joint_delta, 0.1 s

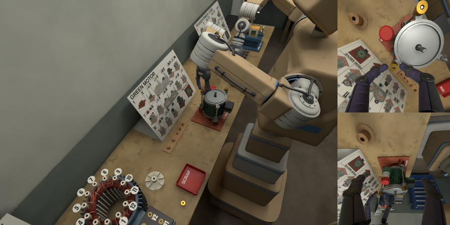R joints 109 45 -112 132 -42 3 2, 312 -117 181, 5 54 -84, -100 9 0, 126, tips 0 -75 146, 0 74 147. L joints 112 -4 -109 84 -72 22 143, 384 48 173, 0 0 -100, -81 58 0, 26, tips 0 22 146, 0 -21 146. Torso joints 535. Base. Camera 124 745 862, 38 -54 -76, -87 -48 -9

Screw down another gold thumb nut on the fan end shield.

R500500500500500500500499t500500500i500499500 L496500504499496496520500i500499500 B500500500
